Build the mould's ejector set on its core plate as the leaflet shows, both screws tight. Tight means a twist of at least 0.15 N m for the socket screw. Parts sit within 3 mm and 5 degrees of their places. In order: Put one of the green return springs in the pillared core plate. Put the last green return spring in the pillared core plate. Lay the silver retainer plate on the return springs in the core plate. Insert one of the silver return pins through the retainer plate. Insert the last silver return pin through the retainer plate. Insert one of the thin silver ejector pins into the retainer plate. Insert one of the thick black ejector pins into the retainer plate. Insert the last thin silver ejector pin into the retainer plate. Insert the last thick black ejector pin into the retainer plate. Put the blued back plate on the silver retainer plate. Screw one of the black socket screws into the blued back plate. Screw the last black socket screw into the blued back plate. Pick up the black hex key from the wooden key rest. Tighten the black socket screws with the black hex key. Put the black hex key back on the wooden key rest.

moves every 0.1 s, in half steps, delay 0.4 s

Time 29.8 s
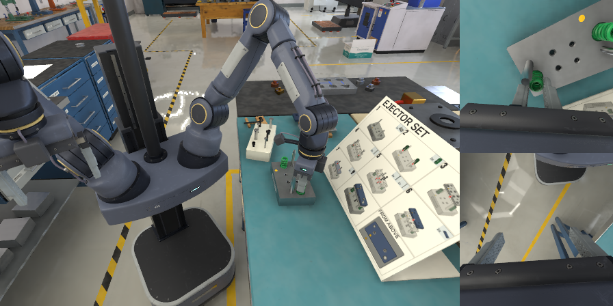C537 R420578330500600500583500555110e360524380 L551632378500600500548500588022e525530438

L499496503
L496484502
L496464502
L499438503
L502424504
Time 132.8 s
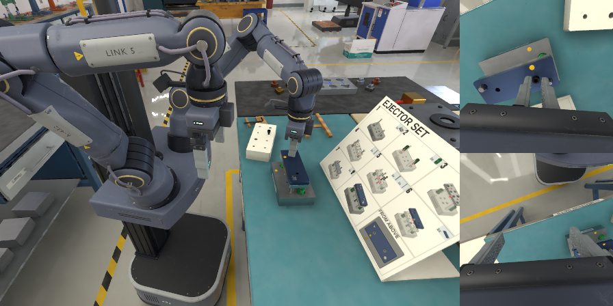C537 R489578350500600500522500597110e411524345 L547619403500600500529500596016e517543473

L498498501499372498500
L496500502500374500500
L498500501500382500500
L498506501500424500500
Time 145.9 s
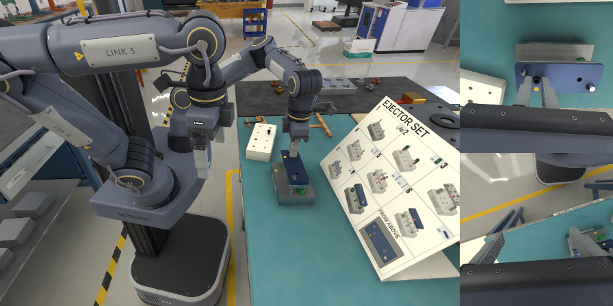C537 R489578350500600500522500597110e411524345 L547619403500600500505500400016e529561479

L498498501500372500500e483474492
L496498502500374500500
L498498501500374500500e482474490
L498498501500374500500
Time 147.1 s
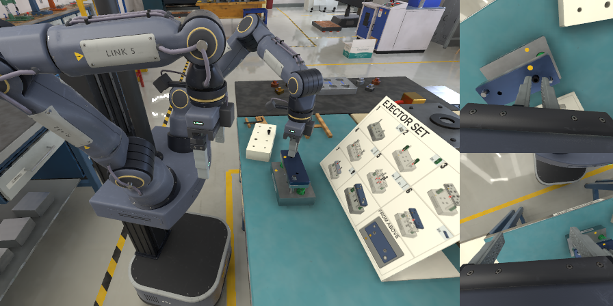C537 R489578350500600500523500597110e411524345 L547619403500600500539500592016e518544474

L498498501500372500500
L496496502499374498500e479482483
L496498502500372500500
L499500503500380500500
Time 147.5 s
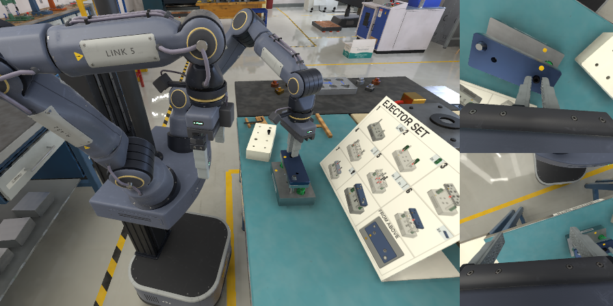C537 R489578350500600500522500597110e411524345 L547619403500600500453500588016e513539471

L501508502500424500500
L501516502500470500484
L499514503
hold
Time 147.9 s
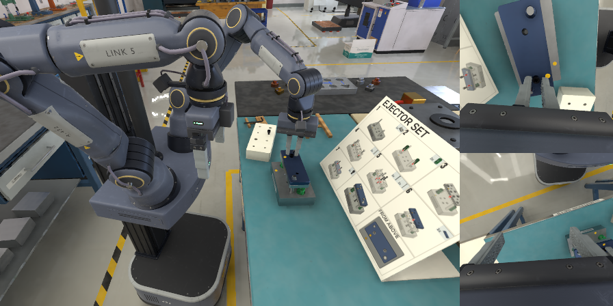C537 R489578350500600500522500597110e411524345 L547619403499600500402499517016e509536467

hold
hold
hold
hold
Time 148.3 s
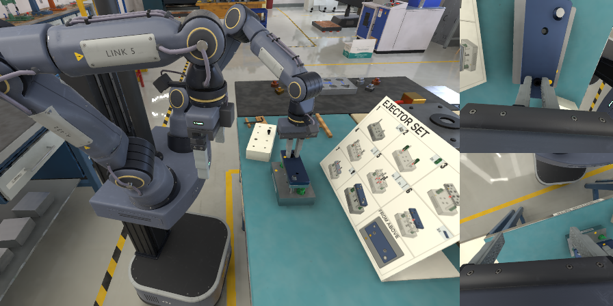C537 R489578350500600500522500597110e411524345 L547621403499600500400499494016e508535465

hold
L500498500499550498500
L500498500499600498500e521514517
L500498500499626498500
L498498501500628500500
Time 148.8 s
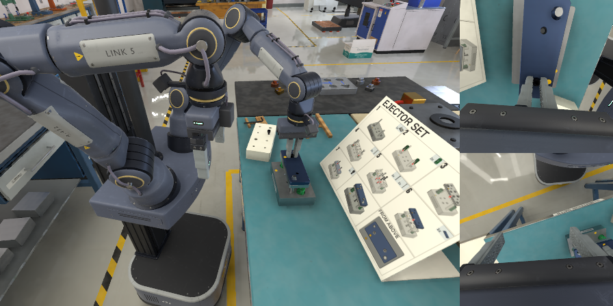C537 R489578350500600500522500597110e411524345 L547621403499600500400499495011e508535465

L498498501500628500500e523522520
L498498501500626500500
L498498501498624501500
L496498502500626500500
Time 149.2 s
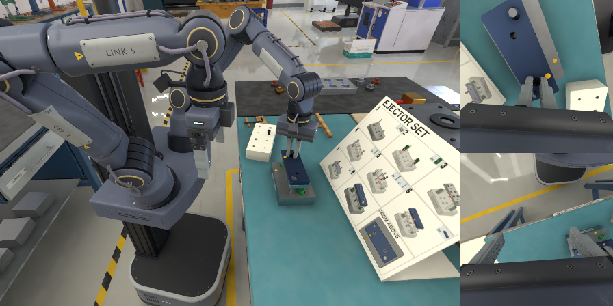C537 R489578350500600500522500597110e411524345 L547621403500600501418500558011e511537468

L497498503500628500500e524526518
L497498503500628500500
L497498503501626502500
L497498503500628500500e524528513
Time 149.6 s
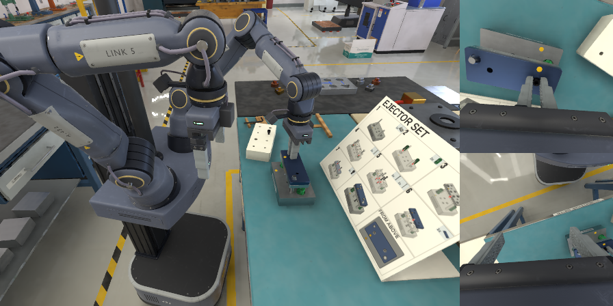C537 R489578350500600500522500597110e411524345 L547621403500600500494500600011e515541471

L498498505500628500500
L500498504500628500500
L500498504502626499500e522532510
L500500504502626499500
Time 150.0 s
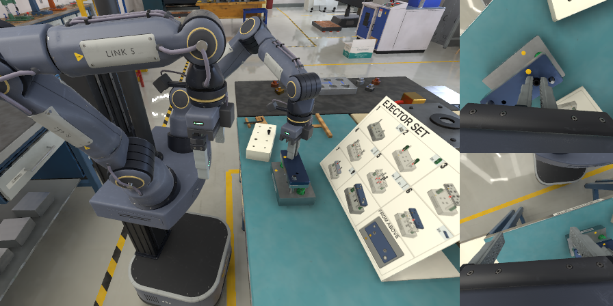C537 R489578350500600500523500597110e411524345 L547621403500600500574500567011e519546475

L500500504502628499500
L500498504502624499500e519530507
L502498504500624500500
L502498504500628500500
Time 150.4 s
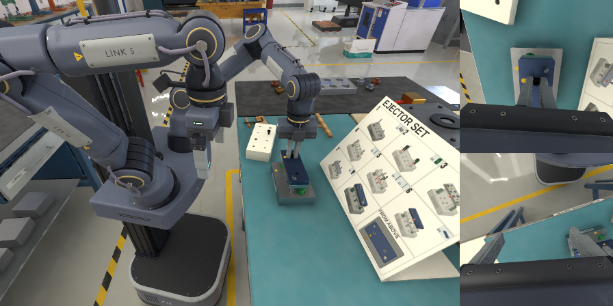C537 R489578350500600500523500597110e411524345 L547621403500600499599500483011e524552477

L502500504500628500500e515530504
L502500504499624498500
L502500504499624498500e515532504
L503500503499624498500
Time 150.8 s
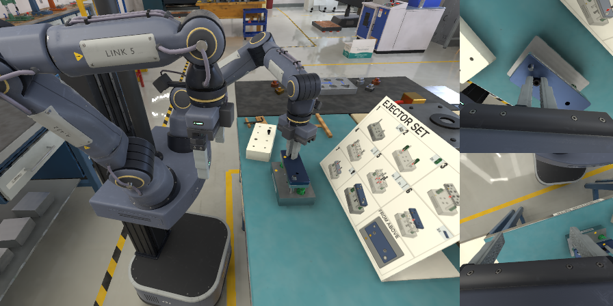C537 R489578350500600500522500597110e411524345 L547621403499600500548500412011e528558479

L503500503499628498500
L501500502500620500500e513528499
L500500504502580499500
L500500504502532499500
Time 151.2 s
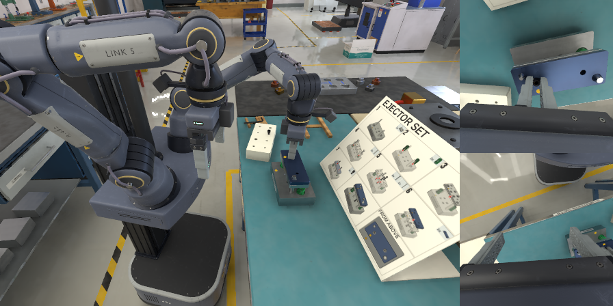C537 R489578350500600500522500597110e411524345 L547621403499600500462500407012e531564480

hold
hold
L500500504500500500515
L500500504500500500504
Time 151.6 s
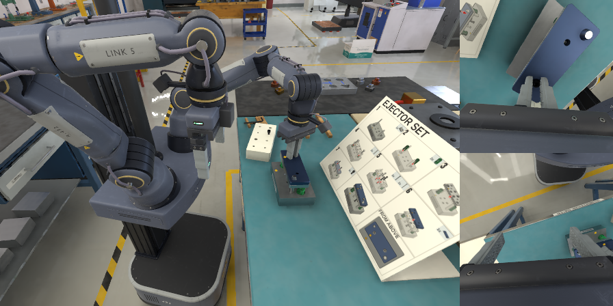C537 R489578350500600500522500597110e411524345 L547621403499600500413499451012e533569480

L500496504
L500482504502498499500
L499464507502492499500
L497448517500472500500
L494444529500446500511e480464524
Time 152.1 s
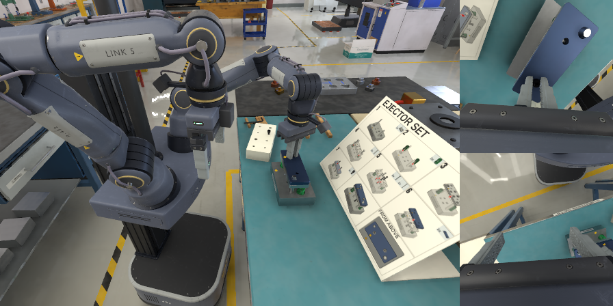C537 R489578350500600500523500597110e411524345 L547621403499600500412499453012e533569480

L491460544500420500500e477464537
L487482554500404500500e474466549
L487498559500398500500e469466553
L486500557500396500500e464464552
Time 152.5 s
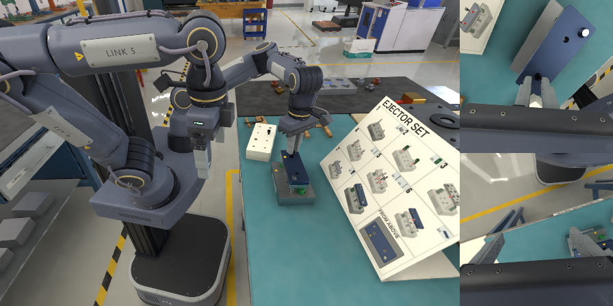C537 R489578350500600500522500597110e411524345 L547615404499600500416500446016e531565480

L485498555500396500500e460462547
L485496555500396500500e456460544
L486498557501396502500e453460541
L486498557501396502500e449458538
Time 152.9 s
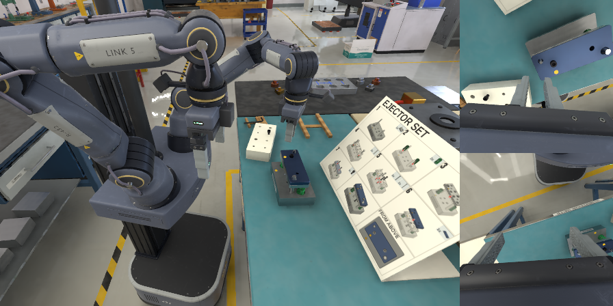C537 R489578350500600500522500597110e411524345 L545610414500600500464500407027e526558490

L486498557500396500500e445458534
L485496555500396500500e441456529
L485496553500398500500e440460523
L486496552500396500500
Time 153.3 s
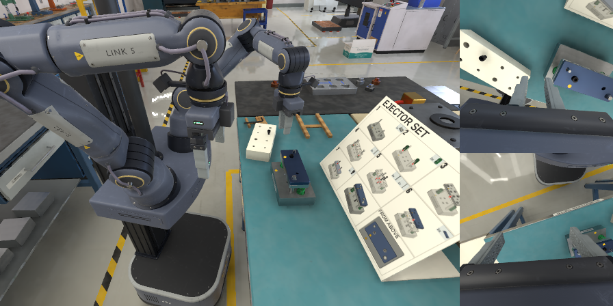C537 R489578350500600500522500597110e411524345 L543610425500600500537500407027e517550499

L485500555500396500500
L485502558501396502500
L485508558501398502500
L486520557500398500500
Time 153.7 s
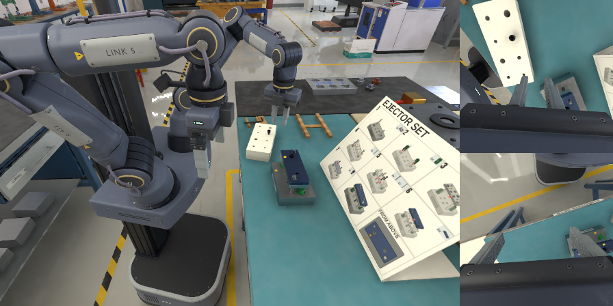C537 R489578350500600500523500597110e411524345 L540610437500600500590499456027e505541506

L488544547500414500500e469488505
L491564537500430500500
L496562520500460500500
L497546508500482500500
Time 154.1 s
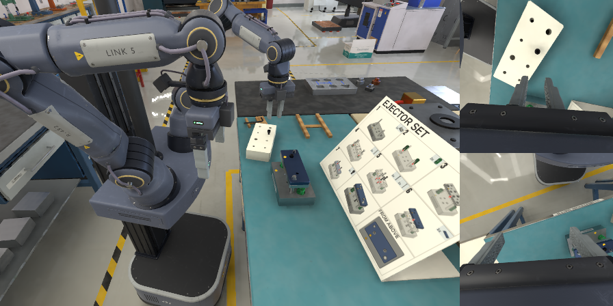C537 R489578350500600500522500597110e411524345 L538611448500600500596500528027e491532508

L498524501
hold
hold
hold
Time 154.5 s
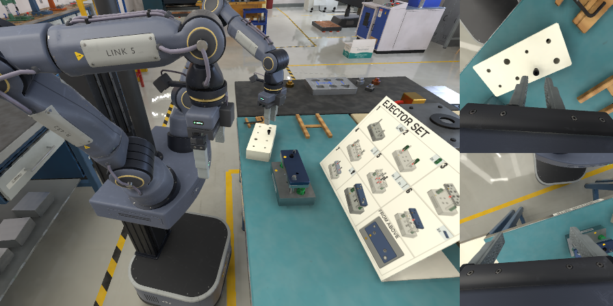C537 R489578350500600500523500597110e411524345 L536622456500600500571500571027e488531508

hold
L497510499
L497522497
L497530499
L496528502
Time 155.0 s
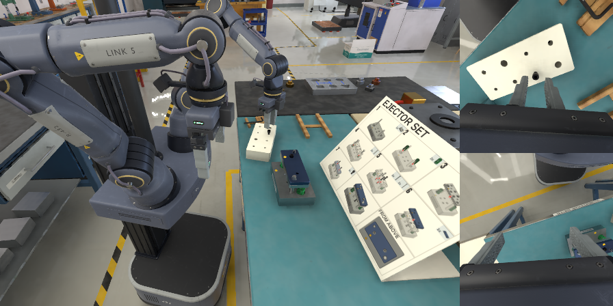C537 R489578350500600500522500597110e411524345 L536625456500600500569500572027e489532509

L496518502
hold
L498500501
L498498501500500500473
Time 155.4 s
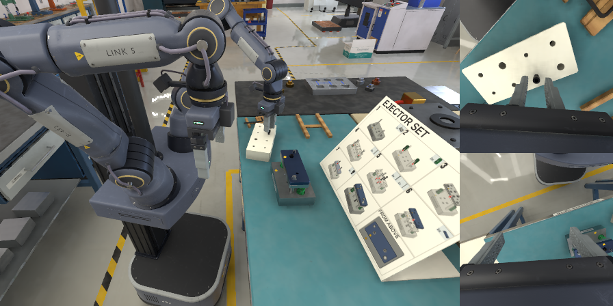C537 R489578350500600500522500597110e411524345 L536630456500600500570500572027e492534509

hold
L498498501
hold
hold
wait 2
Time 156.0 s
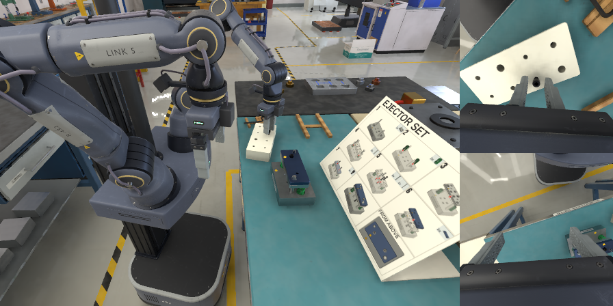C537 R489578350500600500522500597110e411524345 L536631456500600500570500572027e493534509

hold
hold
hold
L497500499
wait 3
L497482499
L498458496500496500500
L501428482500482500500
L504410461500464500500
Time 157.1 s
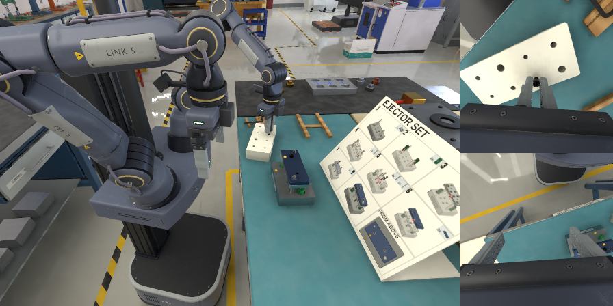C537 R489578350500600500522500597110e411524345 L536631456500600500570500572011e493534509

L509416432500440500500e512492473
L512432411500418500500e540502462
L515460394500404500500e561510446
L517482389500398500500e565512431
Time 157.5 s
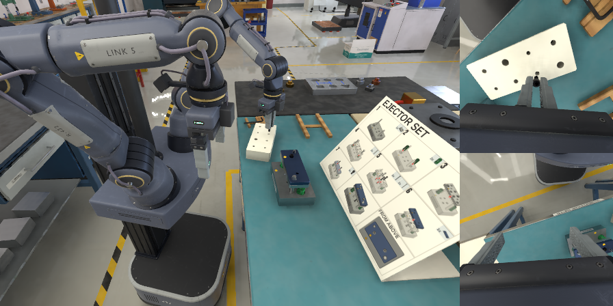C537 R489578350500600500522500597110e411524345 L536624454500600500566500575011e489532507

L516492385499392498500e562514419
L511492385499390498500
L509494386499390498500
L511498389499390498500
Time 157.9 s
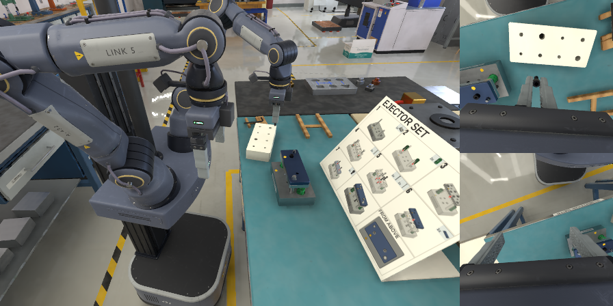C537 R489578350500600500522500597110e411524345 L539610438500600500519500598011e495531499

L515502392499390498500
L518504395499394498500e524524403
L518512400499400498500
L517520413499414498500
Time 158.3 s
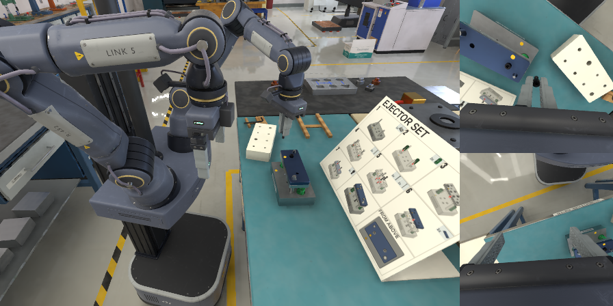C537 R489578350500600500522500597110e411524345 L542608414500600501446499584011e506534481

L510526440497442499500
L506528469497468499500
L503520492
hold
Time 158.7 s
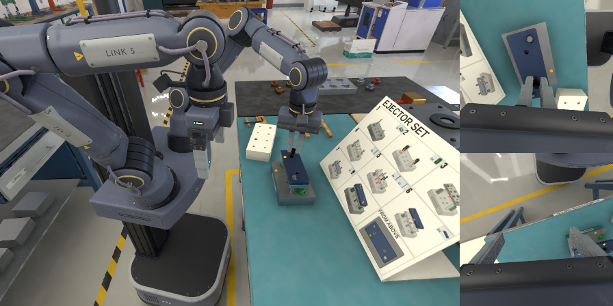C537 R489578350500600500522500597110e411524345 L545610392499600501403499524011e511538460

L499500503
hold
hold
hold
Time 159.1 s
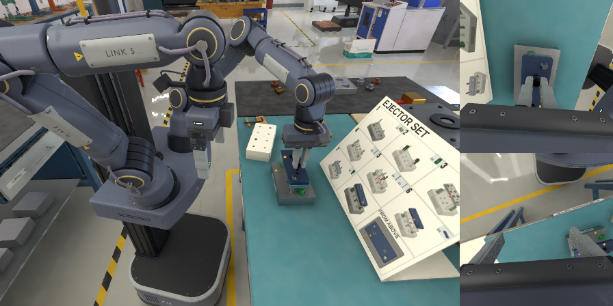C537 R489578350500600500522500597110e411524345 L547615383500600501400500496011e512542451

hold
L500498504
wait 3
L498504501
L496510502
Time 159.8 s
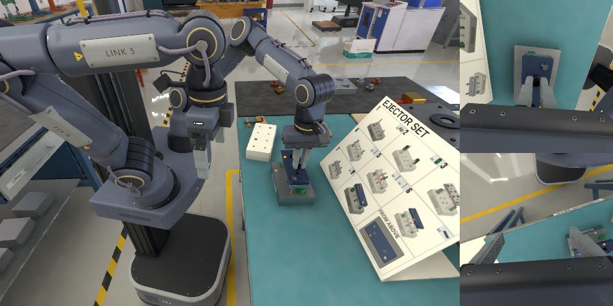C537 R489578350500600500523500597110e411524345 L547615383500600500400500496011e512542452

L497518503
L499520503
L499520503
L499518503
L499510503
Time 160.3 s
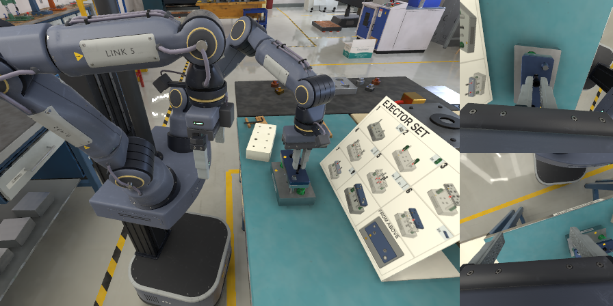C537 R489578350500600500522500597110e411524345 L547616383500600500400500497011e512542452

hold
hold
L497506503500550500500e512512508
L497506503500600500500
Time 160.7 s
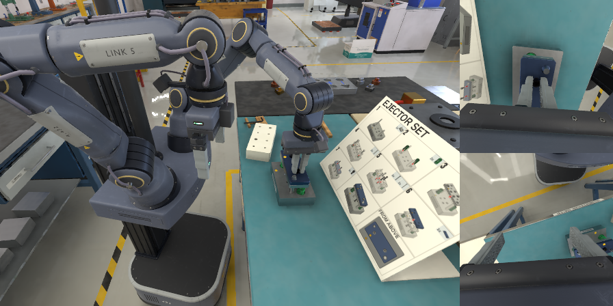C537 R489578350500600500522500597110e411524345 L547620383500600500400500497011e513543451

L497506503500626500500
L497506503500624500500e525522515
L497506503500626500500
L497506503500628500500
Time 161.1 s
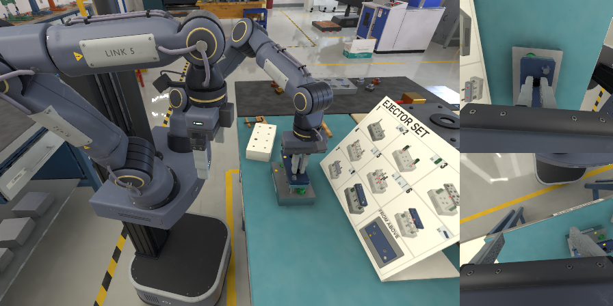C537 R489578350500600500523500597110e411524345 L547620383500600500400500508011e514543452

L497506503500626500500e523524512
L497504503500626500500
L497504503500628500500
L497504503500628500500e522528510
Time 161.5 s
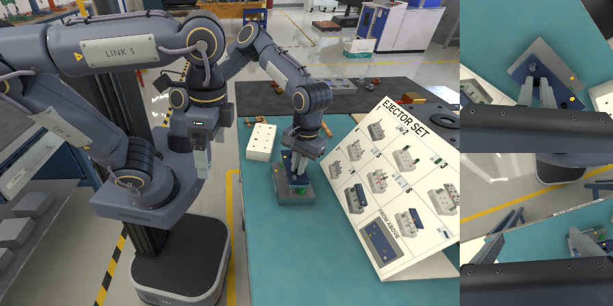C537 R489578350500600500522500597110e411524345 L547620383500600500443500582011e518547455

L496504502500628500500
L496504502500628500500
L496504502500628500500e520528504
L498504501500628500500
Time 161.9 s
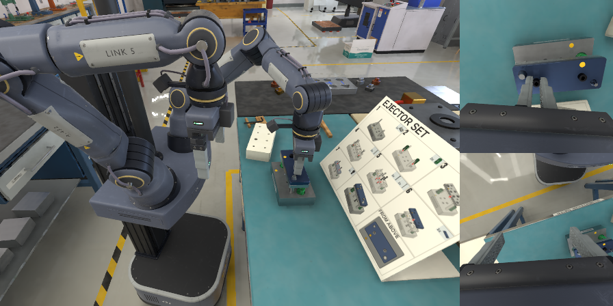C537 R489578350500600500522500597110e411524345 L547620384500600499529500596011e522551457

L496504502500626500500
L496504502500626500500e517528503
L496504502500630500500
L496504502500628500500
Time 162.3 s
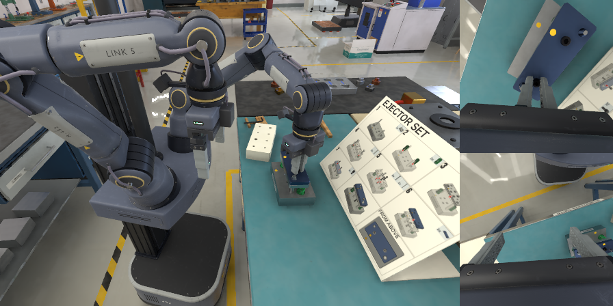C537 R489578350500600500522500597110e411524345 L547620384500600499593500537011e526556459

L496504502500628500500e515528500
L496504502500628500500
L495504502500626500500
L495504502500628500500e512526501
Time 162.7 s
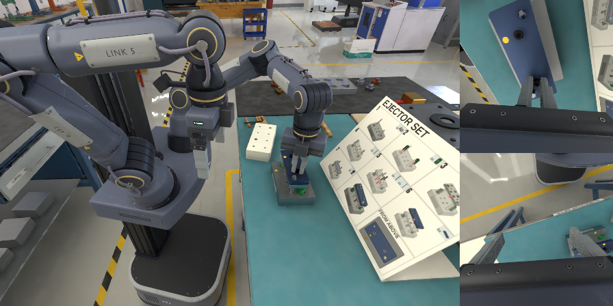C537 R489578350500600500522500597110e411524345 L547620384500600499587500451011e529561460

L495504502501628502500
L495504504501628502500
L495504504501630502500e510524498
L495504504501622502500
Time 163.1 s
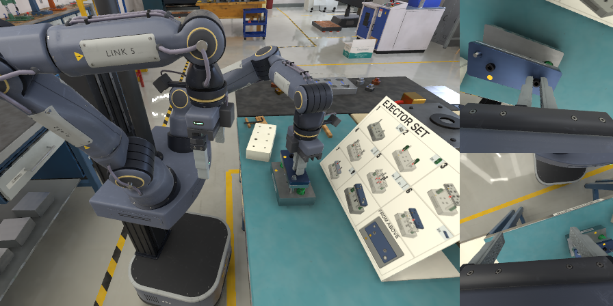C537 R489578350500600500522500597110e411524345 L547620383500600500515500401011e531565460

L495504504501580502500
hold
hold
L495502504503502501500
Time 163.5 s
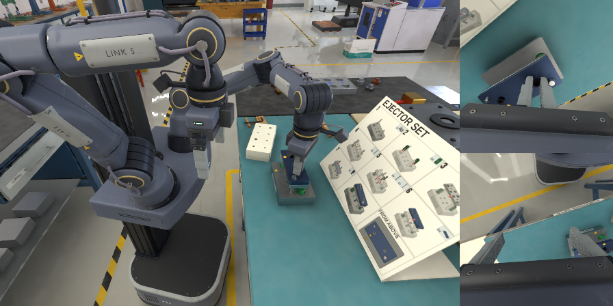C537 R489578350500600500523500597110e411524345 L547620383500600500433500426011e533569460

hold
hold
L496504506500500500515
L496504506500500500505
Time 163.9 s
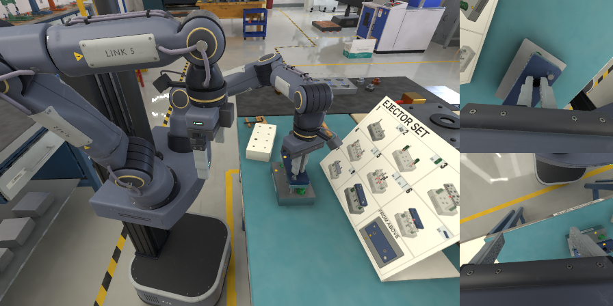C537 R489578350500600500523500597110e411524345 L547620383500600500412500453011e533571460

hold
hold
hold
L498500501
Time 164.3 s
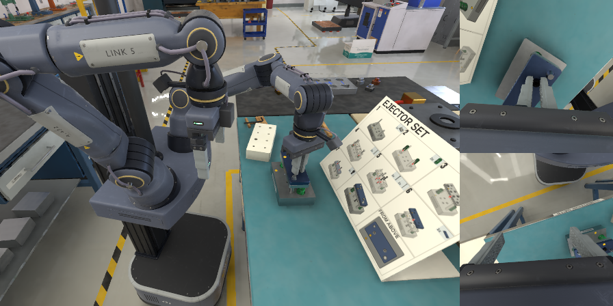C537 R489578350500600500522500597110e411524345 L547620383500600500411500454011e533571460

L498496501
L498488501
L498482501500492500500
L498484501500450500500e497494497
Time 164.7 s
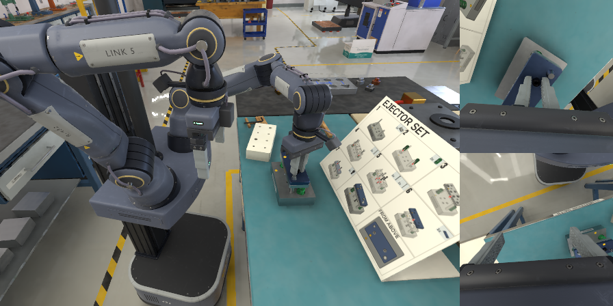C537 R489578350500600500522500597110e411524345 L547621384500600500411500454016e533571460

L499494503500404500500e497492499
L501498502500380500500
L500498500500374500500
L498498501500374500500e492484501
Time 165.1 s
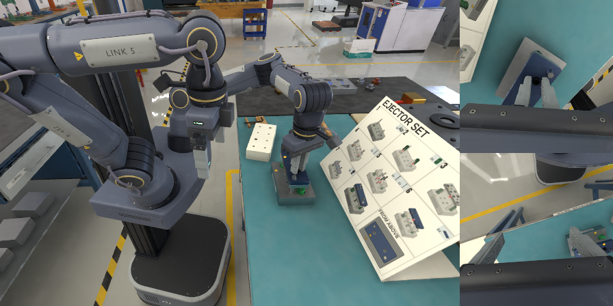C537 R489578350500600500522500597110e411524345 L547619384500600500412500452016e533570460

L496500502500374500500
L498500501500374500500
L497498499500372500500e490480498
L498496501500372500500
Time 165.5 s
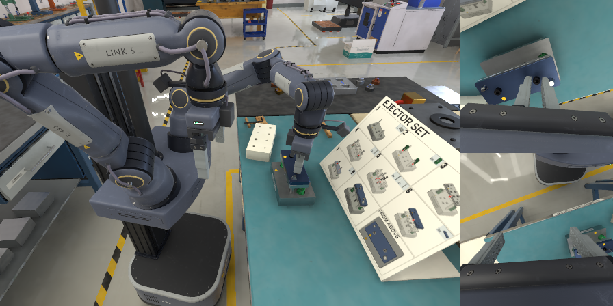C537 R489578350500600500522500597110e411523345 L547619383499600500470500405016e531567460

L496498502500372500500
L496498502500374500500e488480497
L496498502500374500500
L499500503500374500500
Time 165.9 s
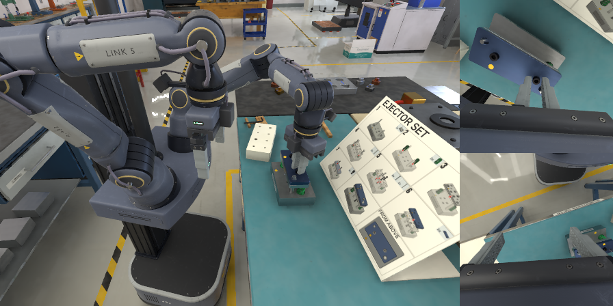C537 R489578350500600500522500597110e411524345 L547619383499600500555500417016e529563460

L499498503500374500500e487478495
L499498503500372500500
L499498503500372500500
L498498501500374500500e486480493
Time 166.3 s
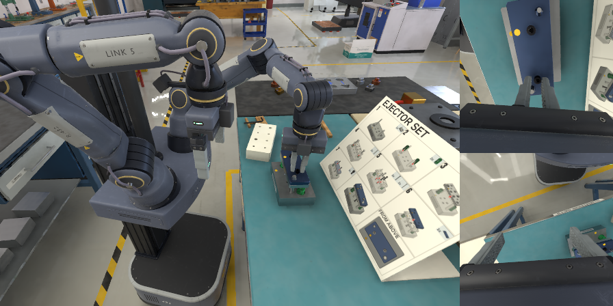C537 R489578350500600500523500597110e411524345 L547619383500600500600500492016e527558459

L499498503500376500500
L499498503500376500500
L499498503500374500500e482480490
L498498501500374500500
